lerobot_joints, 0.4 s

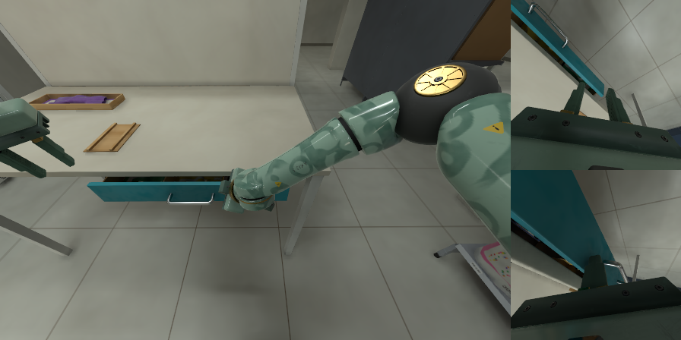R joints 122 1 -130 102 -153 44 42, 563 88 754, 52 42 -75, -86 21 -47, 0. L joints 132 80 -94 113 -125 121 27, 485 411 948, 17 0 -99, -57 82 -10, 39. Torso joints 159. Base. Head 0 46. Camera 234 0 1191, 70 0 -72, 0 -100 0
{"right_j1.pos": 122.1, "right_j2.pos": 0.5, "right_j3.pos": -129.5, "right_j4.pos": 101.6, "right_j5.pos": -152.7, "right_j6.pos": 44.2, "right_j7.pos": 42.2, "right_grip.pos": 0, "left_j1.pos": 132.1, "left_j2.pos": 80.0, "left_j3.pos": -94.4, "left_j4.pos": 113.2, "left_j5.pos": -125.4, "left_j6.pos": 121.1, "left_j7.pos": 27.4, "left_grip.pos": 36, "t1.pos": 159.5, "forward.pos": 0.0, "left.pos": 0.0, "turn_left.pos": 0.0, "pan.pos": 0.0, "tilt.pos": 45.7}

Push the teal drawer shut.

{"right_j1.pos": 121.5, "right_j2.pos": 0.7, "right_j3.pos": -129.4, "right_j4.pos": 99.9, "right_j5.pos": -152.6, "right_j6.pos": 43.0, "right_j7.pos": 41.6, "right_grip.pos": 0, "left_j1.pos": 132.1, "left_j2.pos": 80.0, "left_j3.pos": -94.4, "left_j4.pos": 113.2, "left_j5.pos": -125.3, "left_j6.pos": 121.1, "left_j7.pos": 27.4, "left_grip.pos": 36, "t1.pos": 159.5, "forward.pos": 0.0, "left.pos": -0.2, "turn_left.pos": 0.0, "pan.pos": 0.0, "tilt.pos": 45.7}
